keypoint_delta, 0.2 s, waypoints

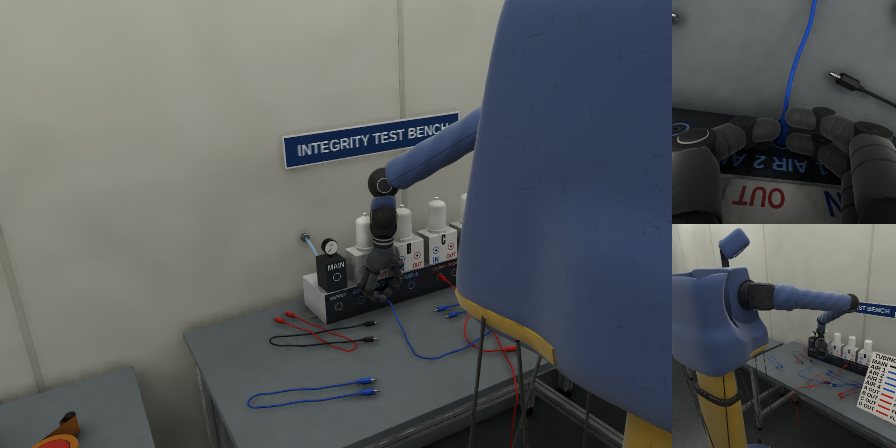R 92 749 1479, -4 100 7, -85 0 -52, 5, tips 0 -15 160, 15 10 160, -15 13 161. Base. Camera 799, -2 32 95, 100 6 0

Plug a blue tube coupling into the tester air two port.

R500500501496500495504500500t500521486i500485491m500482490 B500500500
